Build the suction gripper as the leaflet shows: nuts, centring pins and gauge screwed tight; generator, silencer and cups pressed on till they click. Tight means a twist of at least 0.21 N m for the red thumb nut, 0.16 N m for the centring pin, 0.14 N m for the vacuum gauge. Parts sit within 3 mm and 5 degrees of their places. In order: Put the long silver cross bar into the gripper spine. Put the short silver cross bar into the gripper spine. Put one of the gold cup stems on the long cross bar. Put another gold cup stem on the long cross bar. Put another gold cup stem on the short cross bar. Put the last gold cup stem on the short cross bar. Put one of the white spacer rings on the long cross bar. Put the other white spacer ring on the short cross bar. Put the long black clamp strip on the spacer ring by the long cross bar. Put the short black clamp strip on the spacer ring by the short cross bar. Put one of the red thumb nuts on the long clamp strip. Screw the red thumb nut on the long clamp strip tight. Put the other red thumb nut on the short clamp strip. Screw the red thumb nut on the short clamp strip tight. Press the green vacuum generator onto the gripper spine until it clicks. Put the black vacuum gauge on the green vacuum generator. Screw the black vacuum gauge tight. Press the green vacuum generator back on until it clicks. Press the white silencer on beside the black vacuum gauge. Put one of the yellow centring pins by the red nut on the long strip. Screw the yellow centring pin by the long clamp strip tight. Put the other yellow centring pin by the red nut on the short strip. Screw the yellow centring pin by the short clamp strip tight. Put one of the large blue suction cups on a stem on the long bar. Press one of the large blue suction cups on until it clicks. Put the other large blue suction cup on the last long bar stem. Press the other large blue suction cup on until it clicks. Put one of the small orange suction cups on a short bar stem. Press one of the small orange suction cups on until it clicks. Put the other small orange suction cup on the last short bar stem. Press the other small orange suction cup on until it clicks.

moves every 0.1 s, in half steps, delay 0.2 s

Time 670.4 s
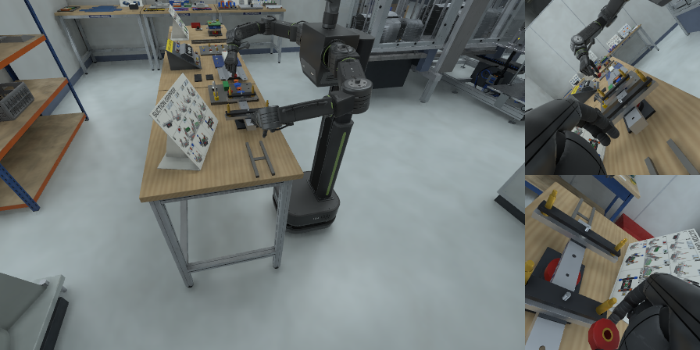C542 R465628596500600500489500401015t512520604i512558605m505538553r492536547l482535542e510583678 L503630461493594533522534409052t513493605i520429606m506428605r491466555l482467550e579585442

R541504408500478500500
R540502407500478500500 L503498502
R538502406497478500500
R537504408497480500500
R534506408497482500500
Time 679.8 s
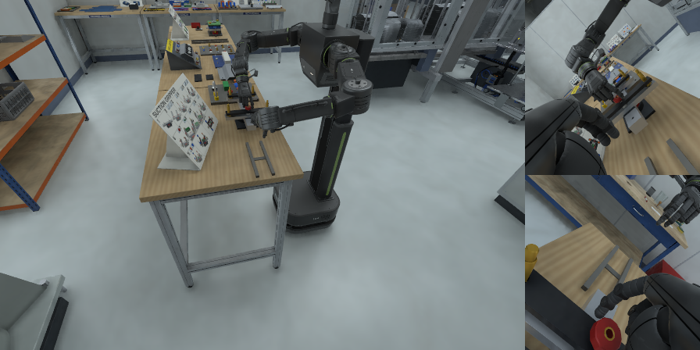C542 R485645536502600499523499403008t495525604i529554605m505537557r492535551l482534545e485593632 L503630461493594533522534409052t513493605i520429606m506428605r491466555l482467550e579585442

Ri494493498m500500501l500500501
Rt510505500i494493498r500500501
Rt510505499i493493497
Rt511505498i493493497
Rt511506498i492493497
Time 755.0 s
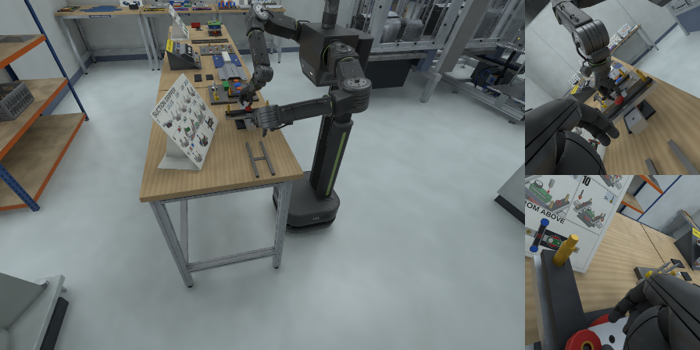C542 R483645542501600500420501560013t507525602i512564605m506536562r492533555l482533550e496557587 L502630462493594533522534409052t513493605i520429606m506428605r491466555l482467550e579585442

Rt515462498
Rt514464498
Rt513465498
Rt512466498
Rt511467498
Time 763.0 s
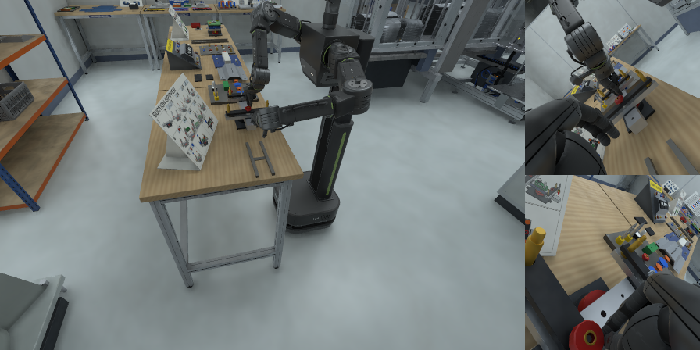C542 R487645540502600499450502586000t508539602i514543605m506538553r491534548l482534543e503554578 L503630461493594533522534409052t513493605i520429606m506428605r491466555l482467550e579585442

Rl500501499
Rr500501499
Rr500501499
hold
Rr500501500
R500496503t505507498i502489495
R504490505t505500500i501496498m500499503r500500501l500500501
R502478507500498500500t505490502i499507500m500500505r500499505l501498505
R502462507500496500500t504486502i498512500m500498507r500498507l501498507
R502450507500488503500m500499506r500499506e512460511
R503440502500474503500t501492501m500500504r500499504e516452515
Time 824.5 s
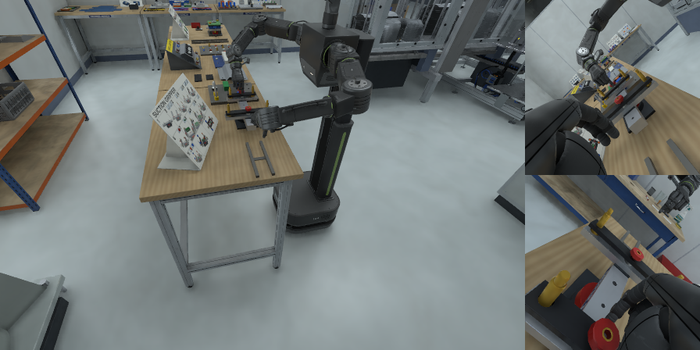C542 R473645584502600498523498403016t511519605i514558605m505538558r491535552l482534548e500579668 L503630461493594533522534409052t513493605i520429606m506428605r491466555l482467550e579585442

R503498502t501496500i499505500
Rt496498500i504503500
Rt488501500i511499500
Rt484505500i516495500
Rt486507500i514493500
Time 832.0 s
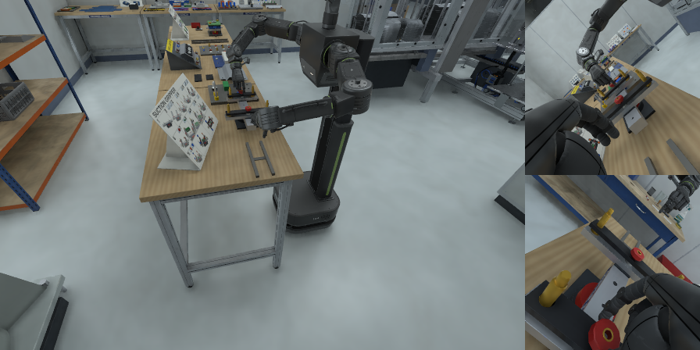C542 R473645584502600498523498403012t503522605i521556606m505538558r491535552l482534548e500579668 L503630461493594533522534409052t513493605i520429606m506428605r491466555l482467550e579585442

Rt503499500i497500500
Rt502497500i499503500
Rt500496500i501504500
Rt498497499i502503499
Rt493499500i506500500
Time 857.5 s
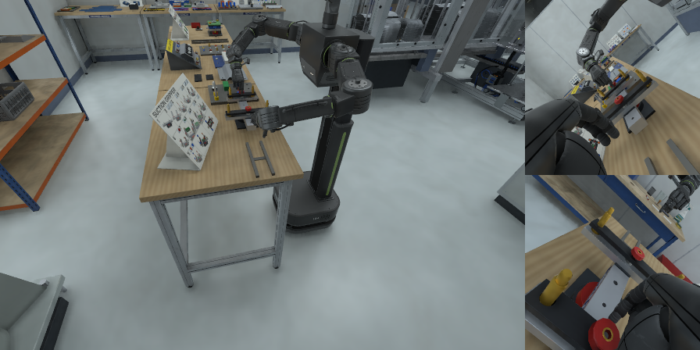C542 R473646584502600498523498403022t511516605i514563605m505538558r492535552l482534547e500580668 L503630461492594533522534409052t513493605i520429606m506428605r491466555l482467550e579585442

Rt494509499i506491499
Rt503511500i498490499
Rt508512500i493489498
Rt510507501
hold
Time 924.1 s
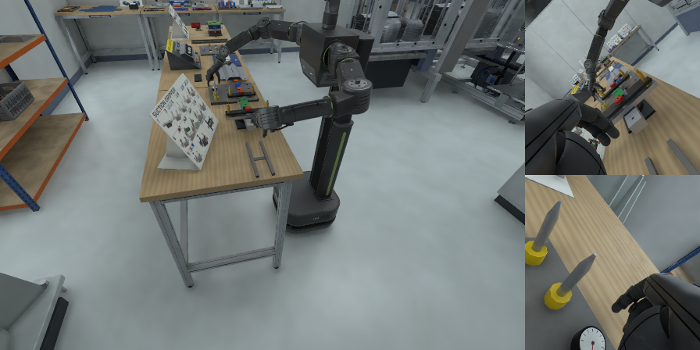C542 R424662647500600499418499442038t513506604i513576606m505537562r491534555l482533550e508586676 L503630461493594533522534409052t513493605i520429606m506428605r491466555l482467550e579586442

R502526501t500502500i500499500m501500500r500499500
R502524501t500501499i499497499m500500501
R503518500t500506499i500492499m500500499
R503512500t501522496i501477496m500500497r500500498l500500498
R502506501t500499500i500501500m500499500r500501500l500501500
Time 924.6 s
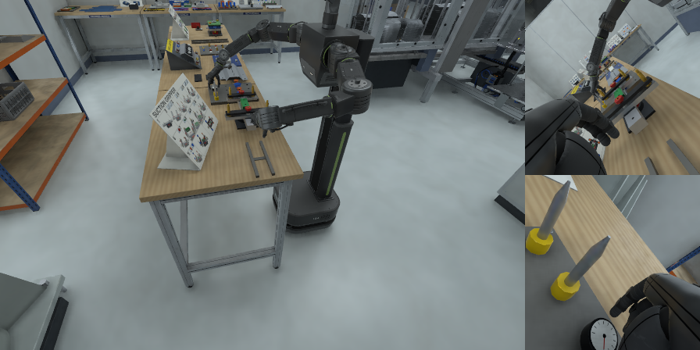C542 R424667647500600499418499442031t513510604i513569605m505537562r491533555l482533550e507589675 L503630461493594533522534409052t513493605i520429606m506428605r491466555l482467550e579586442

Rm500500501l500500501
Rt500489501i500511501r500500501l500500501
Rt500494500i500505500
Rt500498500i500501500
hold
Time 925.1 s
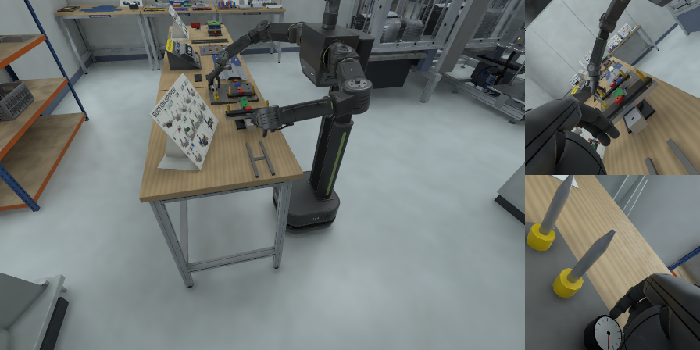C542 R424668647500600499418499442034t513507605i513571605m505537562r491534555l482533550e507590675 L503630461493594533522534409052t513493605i520429606m506428605r491466555l482467550e579586442

Rt500501500
Rt500504500i500497500
Rt500506500i500495500
hold
Rt500504500i500495500
Rt500504500i500495500
Ri500495500
Rt500504500i500495500
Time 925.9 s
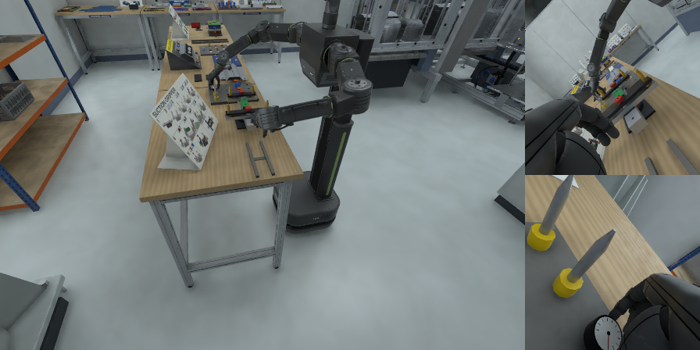C542 R424668647500600499418499442025t513514604i513565605m505537562r491534555l482533550e507590675 L503630461493594533522534409052t513493605i520429606m506428605r491466555l482467550e579586442

Rt500504500i500495500
Rt500501500i500498500
Rt500505499i500494499
Rt500509498i501490498m500500497r500500498l501500498
Rt501510498i502489497
Rt501511498i502488497r500500497
Rm500500497l501500498
Rr500500498
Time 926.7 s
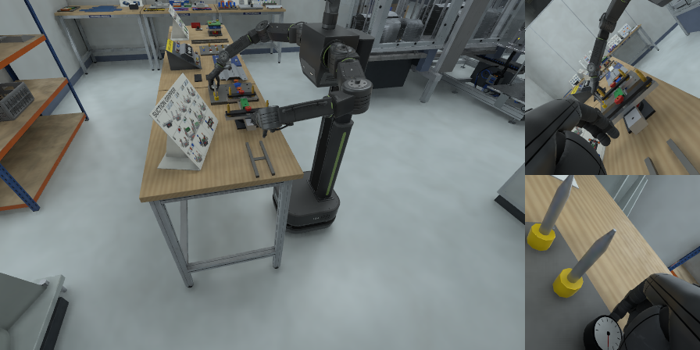C542 R424668647500600499418499442019t513517604i513560605m505537560r491534554l483533548e507590675 L503630461493594533522534409052t513493605i520429606m506428605r491466555l482467550e579586442

Rt501512498m500500497r500500498l500500498
hold
Rm500500498r500500498l500500498
hold
Rm500500498r500500498l500501498
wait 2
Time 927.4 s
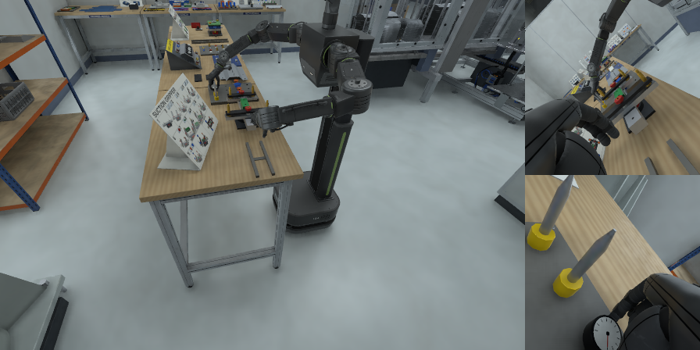C542 R424668647500600499418499442019t513517604i513560605m505537554r492533549l482534544e507590675 L503630461493594533522534409052t513493605i520429606m506428605r491466555l482467550e579586442

Rm500501498r500501499l500501499
R503496500
R503492500
R503488500
R503484500r500501499l500501500
R502482501
R502478501e496484499
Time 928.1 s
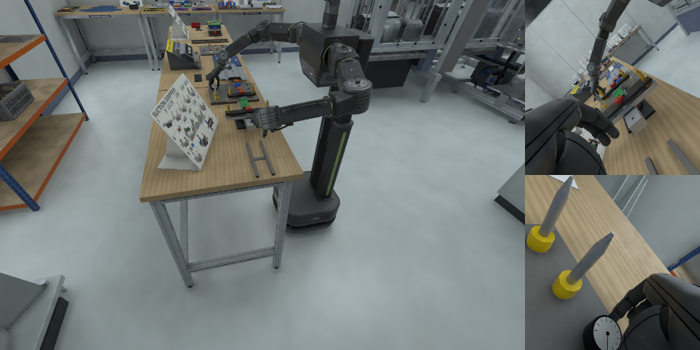C542 R424667647500600499418499442019t513517604i513560605m505538552r492534548l482535543e507589675 L503630461493594533522534409052t513493605i520429606m506428605r491466555l482467550e579586442

R502476501e500484500
R503472500e499484502
R503472500501498498500
R503472500
R503474500
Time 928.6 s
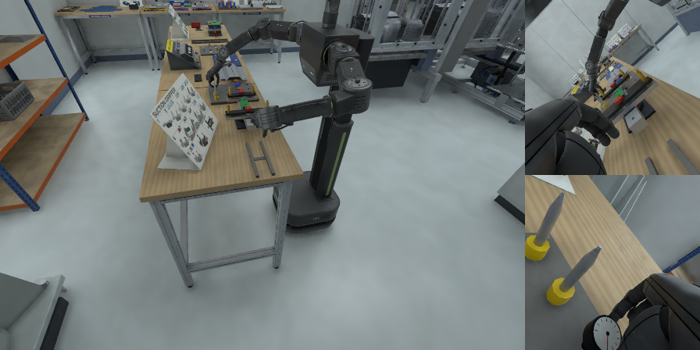C542 R424662647500600499418499442019t513517604i513560605m505538552r492535547l482535543e507586676 L503630461493594533522534409052t513493605i520429606m506428605r491466555l482467550e579585442

R503482500500500500500
R503490500
hold
hold
hold
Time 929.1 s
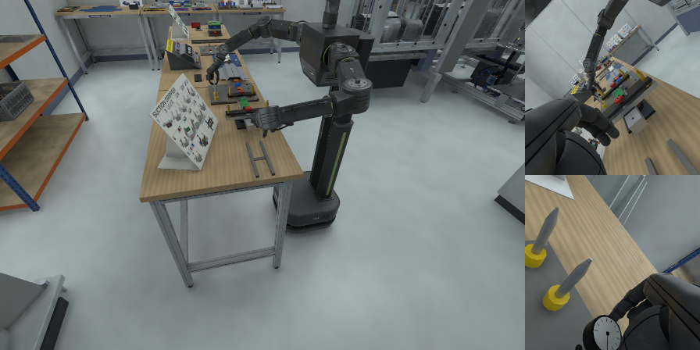C542 R424659647500600500419500442019t513517604i513560605m505538552r492535547l482535543e508584677 L503630461493594533522534409052t513493605i520429606m506428605r491466555l482467550e579585442

R508484503
R515468504
R527446508502496501500
R537432508500494500500
R550422503500490500500t502512498i500490498r500501499
R563416492500486500500
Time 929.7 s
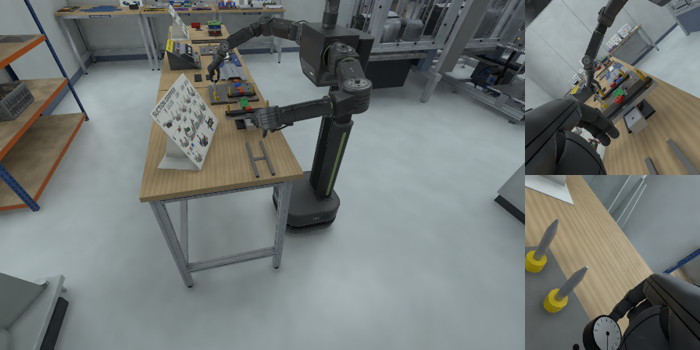C542 R427651648500600500420500440019t513517604i513560605m505538552r492535547l482535543e513581681 L502630461493594533522534409052t513493605i520429606m506428605r491466555l482467550e579585442

R577420470500482500500
R586426449498478499500
R585440436498478499500
R580452430498478499500
R576462425500478497500
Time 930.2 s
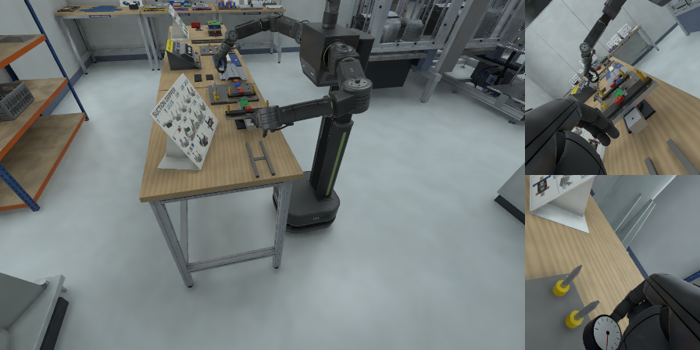C542 R443635641499600500428499431019t514517605i512560605m505538552r492536547l482535543e525579689 L503630461493594533522534409052t513493605i520429606m506428605r491466555l482467550e579585442

R574470418500476497500
R575474406500476497500
R576480399498476499500t499511498i502489498e488486493 Le498500499
R568486396498478499500
R559490394498478499500
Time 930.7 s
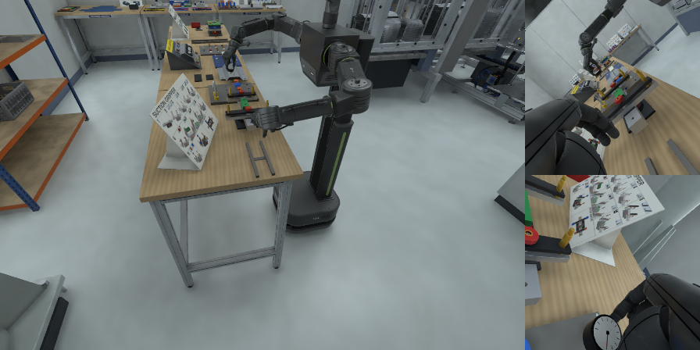C542 R458629623499600500440500420019t514517605i512560605m505538552r492536547l482535543e528579690 L503630461493594533522534409052t513493605i520429606m506428605r491466555l482467550e579585442

R549496392498478499500
R543498390500478500500e437470458
R540498387498478499500e431466448
R540496387500478500500
R540496387498480499500
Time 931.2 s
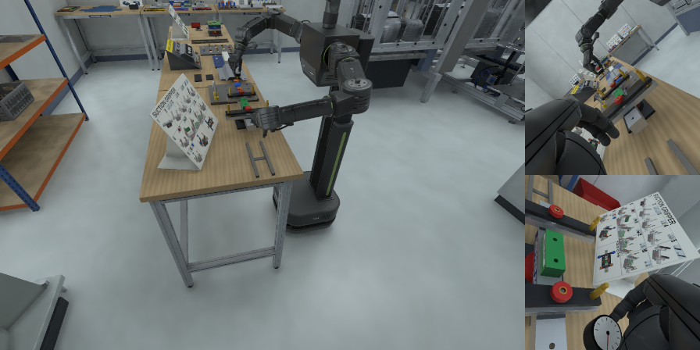C542 R468628599499600500454500411019t513517604i512560605m505538552r492536547l482535543e517573683 L502630461493594533522534409052t513493605i520429606m506428605r491466555l482467550e579586442

R538498386498482499500
R535502384498482499500
R531508378498484499500e423474400
R528516379498486499500e428480393
R526524385498490499500e436490392
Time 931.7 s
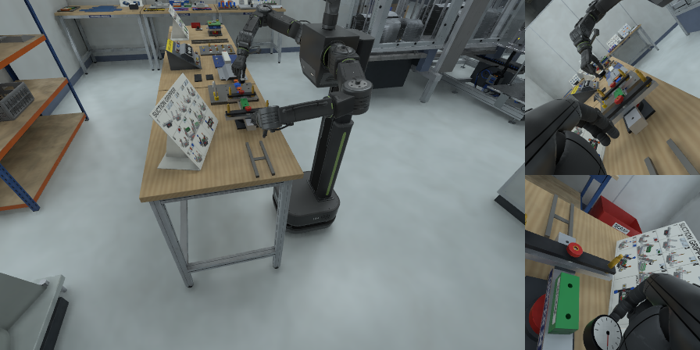C542 R476628574500600501467501406019t513517604i512560605m505538552r492536547l482535543e501567666 L503630461492594533522534409052t513493605i520429606m506428605r491466555l482467550e579586442

R521536408498494499500e450508410
R516546435e464520431
R511548466e477526458
R506546485e485526474
R504530495
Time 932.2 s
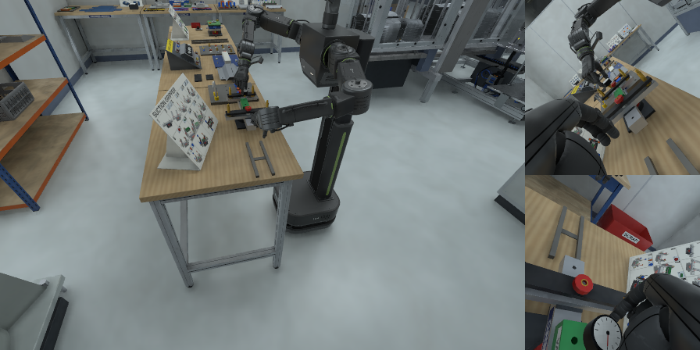C542 R480636555501600501471501404019t513518604i512560605m505538552r492536547l482535543e491567648 L503631461493594533522534409052t513493605i520429606m506428605r491466555l482467550e579586442

hold
hold
hold
hold
hold
hold
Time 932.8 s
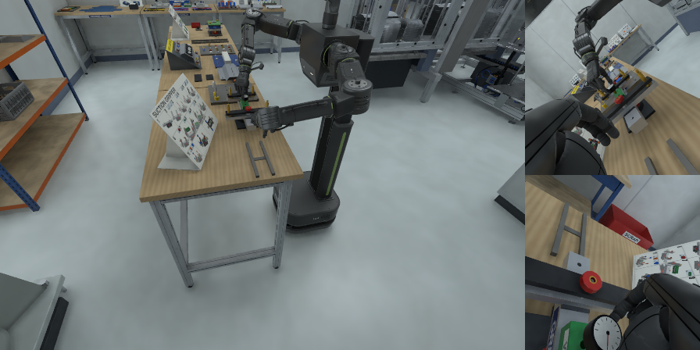C542 R480640554501600500471501404019t513518604i512560605m505538552r492536547l482535543e489570647 L503630461493594533522534409052t513493605i520429606m506428605r491466555l482467550e579585442

R502498504
R501498506
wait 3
R503502502498500499500
R503504502498500496500
R503506502
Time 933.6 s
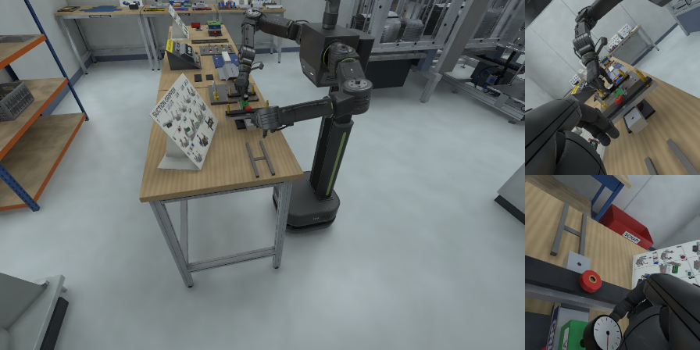C542 R480640555501600500471500404019t513518604i512560605m505538552r492536547l482535543e490570647 L503630461493594533522534409052t513493605i520429606m506428605r491466555l482467550e579585442

R503506502
R503508502
R503508502
R500506503
R500504503
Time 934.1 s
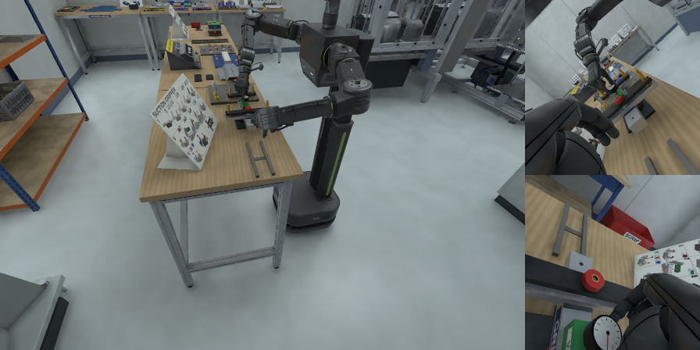C542 R480641555503600499471500404019t513518604i512560605m505538552r492536547l482535543e489571647 L503630461493594533522534409052t513493605i520429606m506428605r491466555l482467550e579585442

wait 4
R503500502
hold
R503502502
hold
R502502501
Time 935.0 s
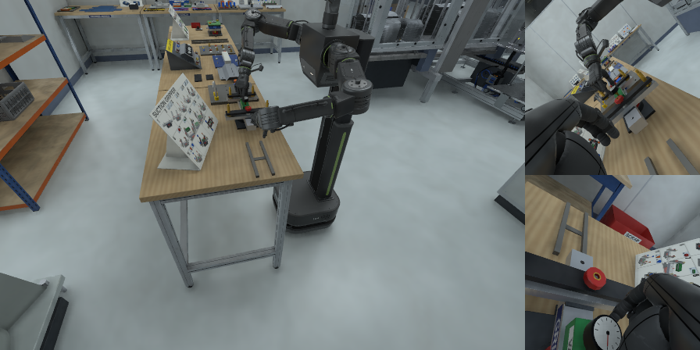C542 R480642555503600499471500404019t513518604i512560605m505538552r492536547l482535543e489572647 L503630461493594533522534409052t513493605i520429606m506428605r491466555l482467550e579585442

R502502501
R502504501
hold
R503504502
R503504502
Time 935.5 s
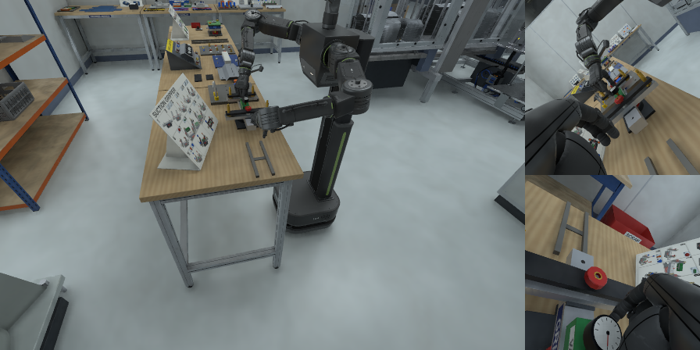C542 R480643554503600499471500404019t513518604i512560605m505538552r492536547l482535543e489572647 L503630461493594533522534409052t513493605i520429606m506428605r491466555l482467550e579585442

R503504502
R500502503
R500502503
R500502503
R503498502
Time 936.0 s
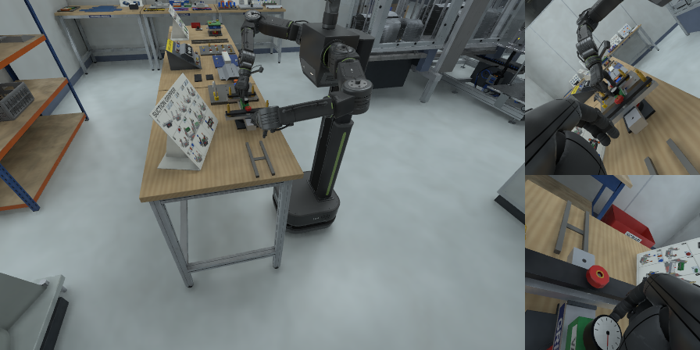C542 R480644554503600499471500404019t513518604i512560605m505538552r492536547l482535543e489573647 L503630461493594533522534409052t513493605i520429606m506428605r491466555l482467550e579585442

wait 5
Rt501509498i501491498
Rt500499500i500501500m500500501r500500501l500500501
Rt500495500i501505500m500500502r500499502
Rt496496500i504504500m500500503l500499502
Rt489499500i510501500r500499502
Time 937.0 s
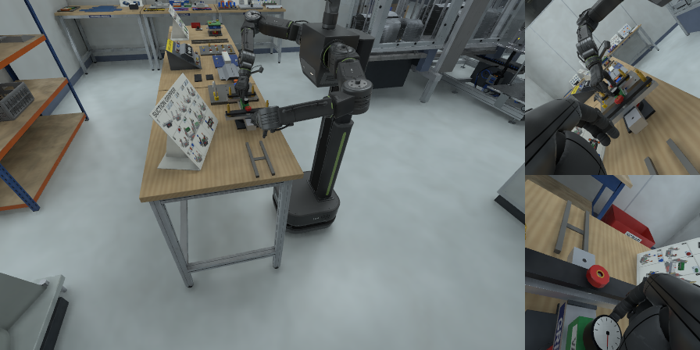C542 R480644554503600499471500404020t512516604i512561605m505538553r492536547l481535543e489573647 L503630461493594533522534409052t513493605i520429606m506428605r491466555l482467550e579585442

Rt484504500i514496500m500500502l501499502
Rt485507500i514493500r500500502
Rt493509500i508492500m500500501
Rt502511500i500490499m500500501l500500501
Rt507513500i494488498
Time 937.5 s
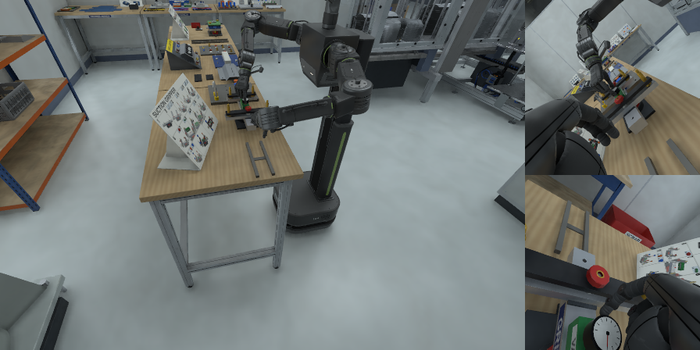C542 R480644554503600499471500404019t496517605i528560606m505538556r492535550l482534546e489573647 L503630461493594533522534409052t513493605i520429606m506428605r491466555l482467550e579585442

Rt509508500i493490498
Rt509506500m500500501
Ri493492498r500500501
Rt510505499i493492497
Rt511506499i492492497
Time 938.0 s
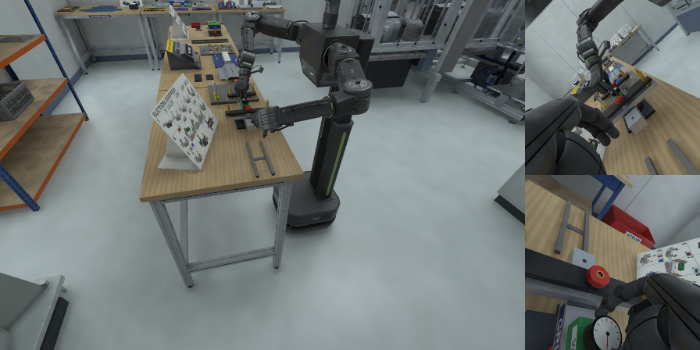C542 R480644554503600499471500404010t499524605i527556606m505538557r492535551l482534547e489573647 L503630461493594533522534409052t513493605i520429606m506428605r491466555l482467550e579585442

Rt512506498i492492497
Rt512507498i492491497l500500501
Rt511509498i493490498
Rt510510498
Rt505499500i496500500
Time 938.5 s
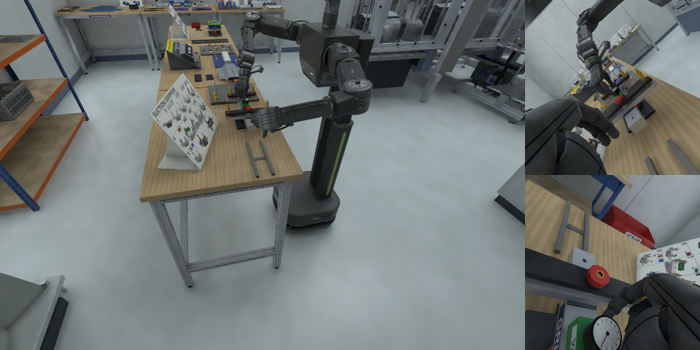C542 R480644554503600499471500404018t508519605i517560606m505538557r492535552l482534547e489573647 L503630461493594533522534409052t513493605i520429606m506428605r491466555l482467550e579585442

Rt504497500i498502500
Rt502495500i498504500
Rt499496500i501503500
Rt492498500i508501500
Rt485503499i515497499
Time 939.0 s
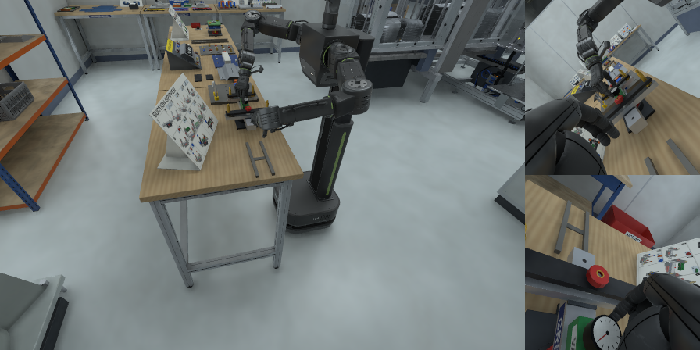C542 R480644554503600499471500404023t514514605i511564606m505538557r492535552l482534548e489573647 L503630461492594533522534409052t513493605i520429606m506428605r491466555l482467550e579585442

Rt482507499i516494499
Rt488509499i511493499
Rt497510500i503491500
Rt505512500i496489499
Rt508512500i493488498
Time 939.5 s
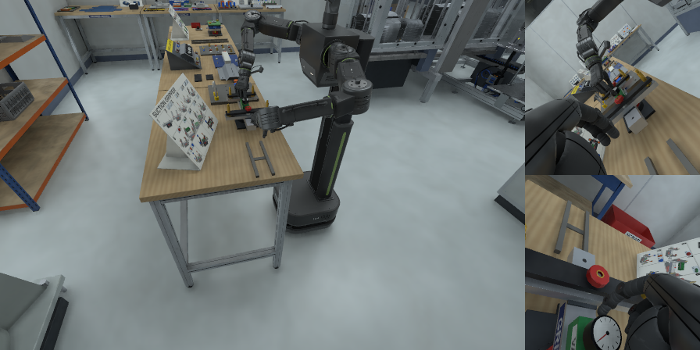C542 R480644554503600499471500404016t495520604i529558605m505538557r492535552l482534548e489573647 L503630461493594533522534409052t513493605i520429606m506428605r491466555l482467550e579585442

Rt509506500i494491498
Ri494492498
Rt510505500i493492498
Rt511505499i492492497
Rt512505499i492492497
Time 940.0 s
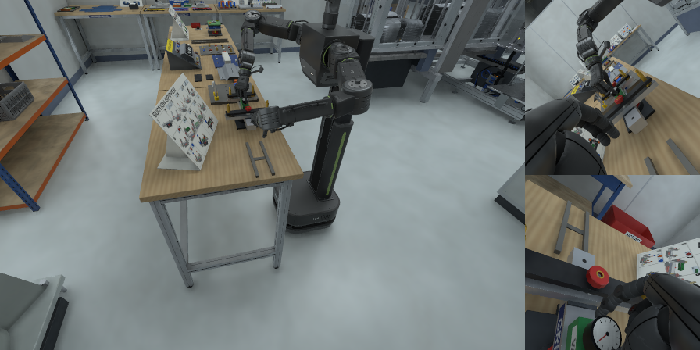C542 R480644554503600499471500404011t499524605i527556606m505538557r492535552l482534548e489573647 L503630461493594533522534409052t513493605i520429606m506428605r491466555l482467550e579585442

Rt512507498i492491497
Rt512508498i492491498
Rt511509498i494490498
Ri496489498
Rt504498500i497501500
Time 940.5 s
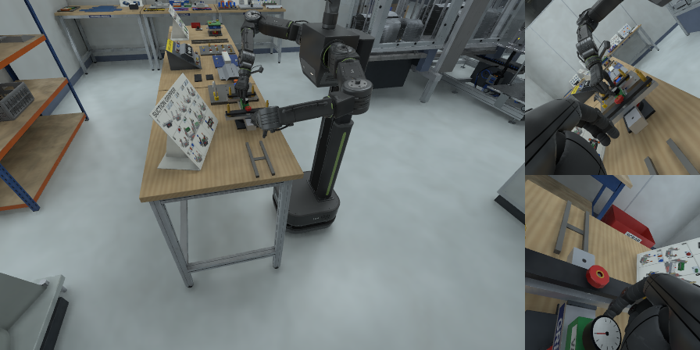C542 R480644554503600499471500404018t509518605i515561606m505538557r492535552l482534548e489573647 L503630461493594533522534409052t513493605i520429606m506428605r491466555l482467550e579585442

Rt503495500i499504500
Rt501495500
Rt495497500i505502500
Rt487501500i511499500
R500500503t482505500i516495500
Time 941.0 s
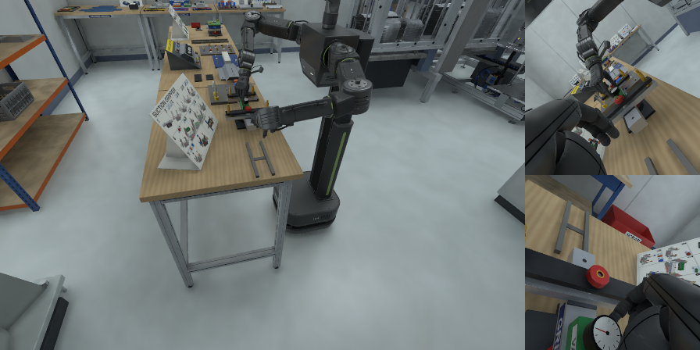C542 R480644554503600499471500404024t514514605i512564606m505538557r492535552l482534548e489573647 L503630461492594533522534409052t513493605i520429606m506428605r491466555l482467550e579585442

Rt485508499i515493499
Rt494509499i507492499
Rt503511500i499490499
Rt508512500i494488498
Rt509508500i493490498
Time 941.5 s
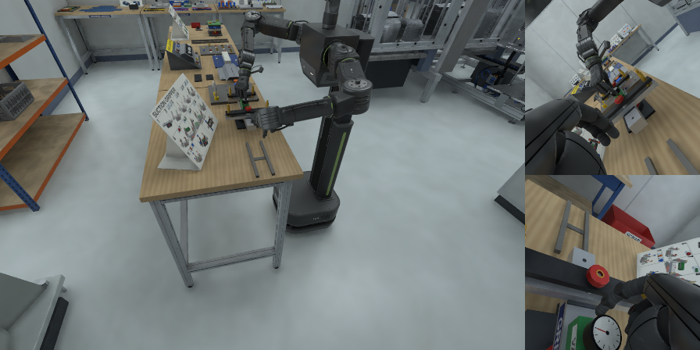C542 R480644554503600499471500404013t495521604i530557605m505538557r492535552l482534548e489573647 L503630461493594533522534409052t513493605i520429606m506428605r491466555l482467550e579585442

Rt508506500
Rt509505500i493492498
Rt510505499i492492497
Rt511506498i491492497
Rt511507498i491492497
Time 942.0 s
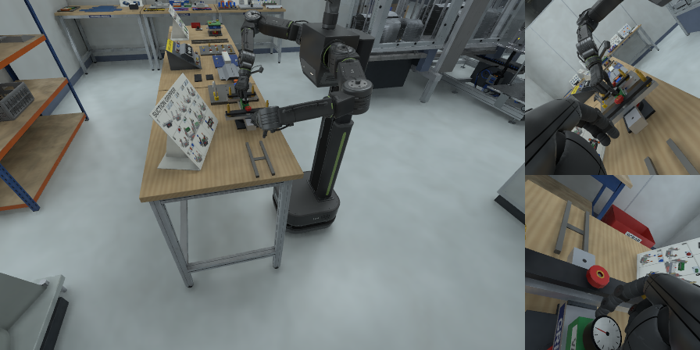C542 R480644554503600499471500404012t500523605i526557606m505538557r492535552l482534548e489573647 L503630461493594533522534409052t513493605i520429606m506428605r491466555l482467550e579585442

Rt511508498i492491497
Rt510509498i493490498
Rt509510498
Rt504500500i497500500
Rt502497500i499503500
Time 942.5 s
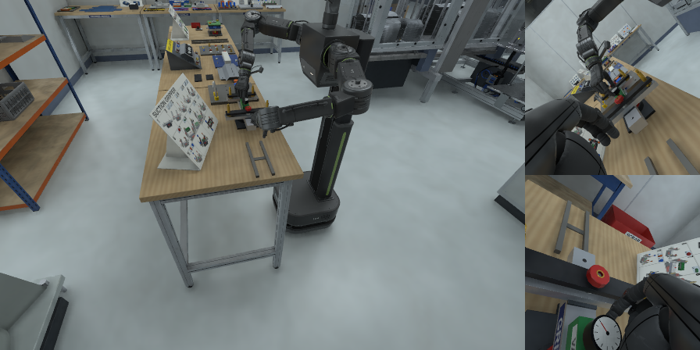C542 R480644554503600499471500404019t511518605i514561605m505538557r492535552l482534548e489573647 L503630461493594533522534409052t513493605i520429606m506428605r491466555l482467550e579585442

Rt501495500i499504500
Rt498496500i502503500
Rt490499500i509501500
Rt483504500i515496500
Rt482508499i516493500
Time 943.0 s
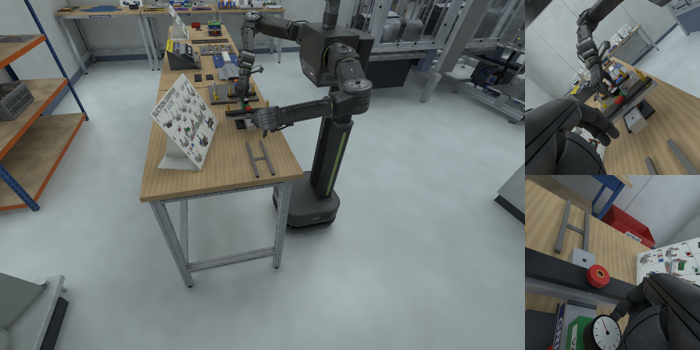C542 R480644555503600499471500404025t513513605i513565606m505538557r492535552l482534548e489573647 L503630461493594533522534409052t513493605i520429606m506428605r491466555l482467550e579585442

Rt490509499i510492499
Rt500510500i502491499
Rt507512500i495489498
Rt508511500i493488498
Rt509506500i494491498
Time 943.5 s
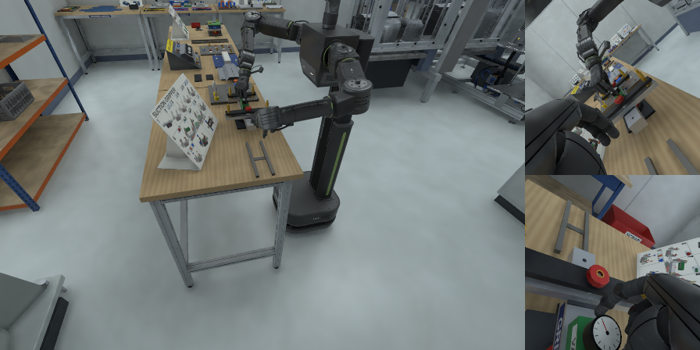C542 R480644554503600499471500404011t496523605i529556605m505538557r492535552l482534548e489573647 L503630461493594533522534409052t513493605i520429606m506428605r491466555l482467550e579585442

Ri494492498
Rt510505499i493492497
Rt511505498i492492497
Rt511506498i491492497
Rt512507498i491491497
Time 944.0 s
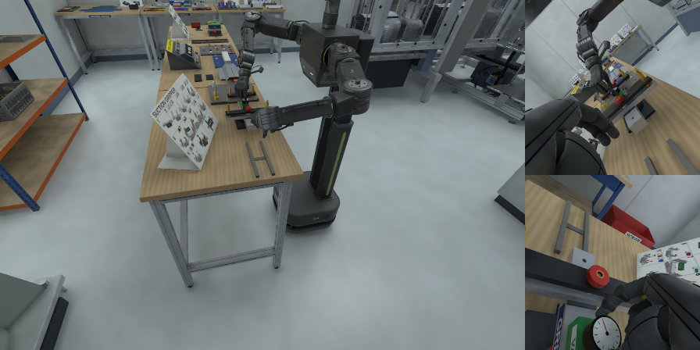C542 R480644554503600499471500404013t501522605i525557606m505538557r492535552l482534548e489573647 L503630461493594533522534409052t513493605i520429606m506428605r491466555l482467550e579585442

Rt511509498i492491498
Rt510510498i494490498
hold
Rt503498500i498502500
Rt502495500i499504500
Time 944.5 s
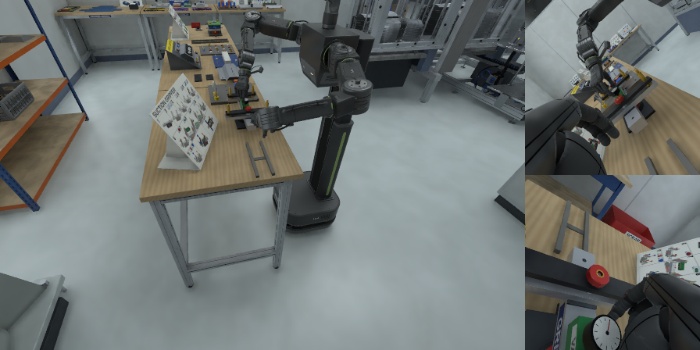C542 R480644555503600499471500404019t512518605i513561605m505538557r492535552l482534548e489573647 L503630461493594533522534409052t513493605i520429606m506428605r491466555l482467550e579585442

Rt500495500i500504500
Rt494498500i506502500
Rt486502500i513498500
Rt482506500i517494500
Rt486508499i513492499
